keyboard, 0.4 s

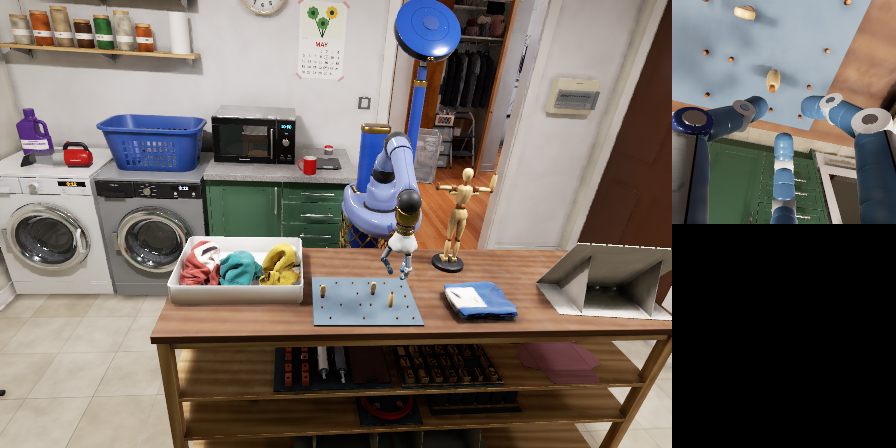R 255 715 1129, 0 100 1, 99 0 -17, 33, tips 0 -24 146, 21 13 146, -21 12 146. Base. Camera 860, 3 44 90, 100 -7 0

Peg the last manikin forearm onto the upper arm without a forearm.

> a11 f46 s6 q1
